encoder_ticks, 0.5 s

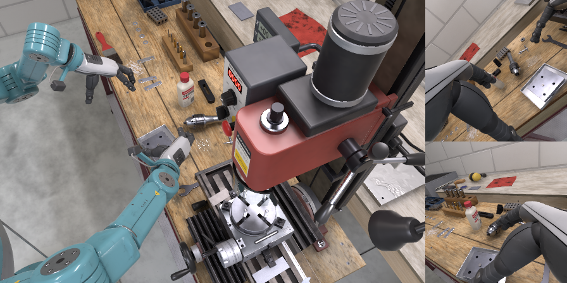R joints 115 13 -135 78 58 8 124, 602 58 155, -16 78 -60, 98 18 -3, 96, tips 15 -13 123, 21 106 124, 4 106 125. L joints 62 29 -25 115 37 -115 36, 523 219 218, 0 0 -100, -100 0 0, 96, tips 15 12 123, 21 -106 124, 4 -106 125. Torso joints 301. Camera 476 -482 968, 25 50 -83, 90 -43 1
3353,2194,511,2941,2711,2140,3461,96,15,-13,123,21,106,124,4,106,125,2748,2374,1769,3359,2464,737,2460,96,15,12,123,21,-106,124,4,-106,125,301

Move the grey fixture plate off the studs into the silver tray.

done
